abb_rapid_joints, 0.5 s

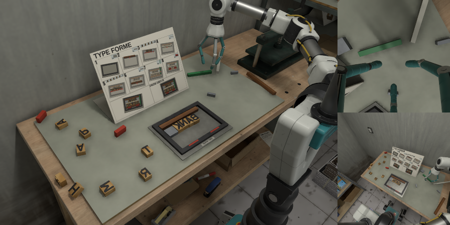R joints 99 47 -87 68 -83 101 3, 617 -282 104, -10 8 -99, -94 -33 7, 60, tips 0 -37 200, 32 18 200, -31 18 200. Torso joints 307. Base. Camera -117 706 854, 53 -52 -67, -66 -75 5
MoveAbsJ [99.2,46.6,-87.1,68.1,-83.3,101.0,3.3], vmax, fine, tool0;
g_MoveTo 60.0;
Set_thumb [0.0,-36.6,199.8];
Set_index [31.7,18.0,199.9];
Set_middle [-31.3,18.0,199.7];
Set_torso [307.4];
Set_base [0.0,0.0,0.0];

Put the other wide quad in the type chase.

MoveAbsJ [98.1,41.1,-86.6,53.8,-81.8,99.6,17.2], vmax, fine, tool0;
g_MoveTo 60.1;
Set_thumb [0.0,-35.9,199.8];
Set_index [31.9,18.1,199.9];
Set_middle [-30.9,18.3,199.8];
Set_base [-0.1,-0.2,0.0];
